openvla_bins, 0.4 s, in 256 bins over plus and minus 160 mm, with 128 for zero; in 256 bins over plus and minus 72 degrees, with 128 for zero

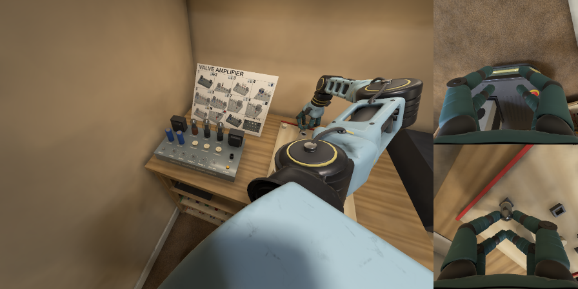R 446 -96 741, 0 64 77, 42 70 -58, 14, tips 19 -14 130, 19 17 131, -19 6 128, -19 -5 128. L -216 866 555, 7 69 72, -60 -55 58, 40, tips 19 28 131, 19 -28 131, -19 -28 131, -19 27 131. Base. Head -47 50. Camera 1399, 0 -64 -77

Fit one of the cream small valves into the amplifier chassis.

91 119 77 128 117 115 0 128 128 128 128 128 128 128 128 128 128 128 128 128 128 128 128 128 128 91 128 128 128 128 128 128 128 128 128 128 128 128 128 128 128 128 128
